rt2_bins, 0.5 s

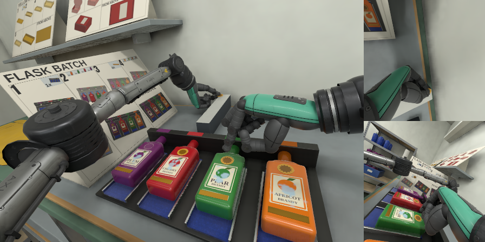R 500 112 87, -8 62 -78, 21 78 59, 0, tips 21 44 80, 17 48 125, 6 44 75, -10 40 67, -22 39 60. L 848 243 62, 64 -71 -29, -13 -47 87, 0, tips 15 -40 124, 17 -53 125, 6 -44 72, -10 -40 64, -22 -39 58. Base. Head 29 7. Camera 245 44 270, 77 47 -42, 45 -88 -17

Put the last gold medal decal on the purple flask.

0 128 128 128 128 128 128 255 128 128 128 128 128 128 128 128 128 128 128 128 128 128 128 128 128 135 128 128 128 255 128 128 128 128 128 128 128 128 126 128 127 127 129 127 127 128 128 128 128 128
